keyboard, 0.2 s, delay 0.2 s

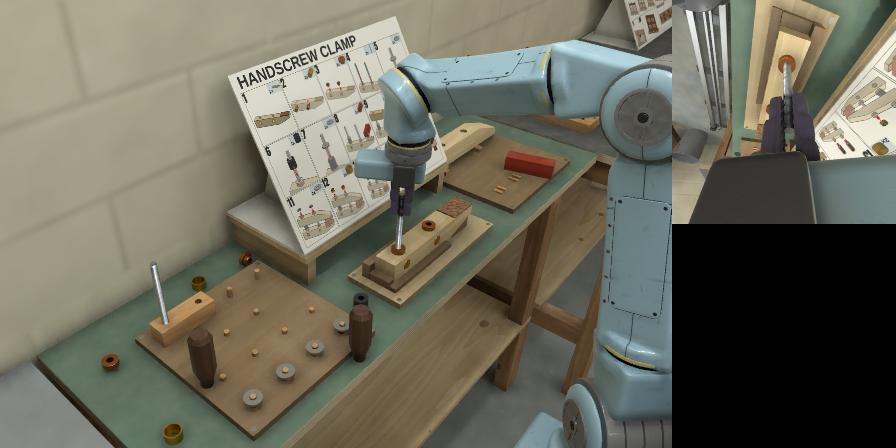R 109 522 803, 1 100 0, -98 1 21, 8. Base. Camera 665, 0 57 82, 100 0 0

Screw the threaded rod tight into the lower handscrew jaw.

> a1 s1 e21 x8
